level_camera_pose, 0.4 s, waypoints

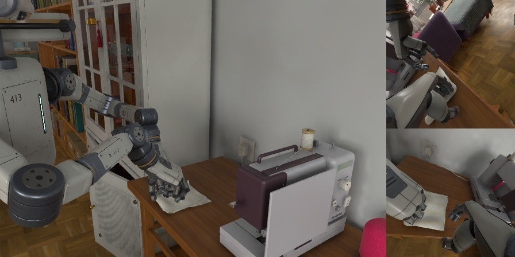R -75 450 763, -11 98 16, 97 8 22, 47, tips 15 15 124, 21 78 125, 4 78 125, -8 30 78, -19 32 73. L -121 491 892, 6 99 16, -31 -13 94, 36, tips 15 -21 124, 21 -72 125, 4 -72 125, -12 -72 122, -27 -75 109. Camera 512, 0 32 95, 100 0 0
R481613441489598516597508522047t500500500i500500500m500500500r500500500l500500500 L470623473506599516469487594036t500500500i500500500m500500500r500500500l500500500

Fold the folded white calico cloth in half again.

R478617441483588545597508522047r500500501l502500501 L471623471505599516468487594037m500500499
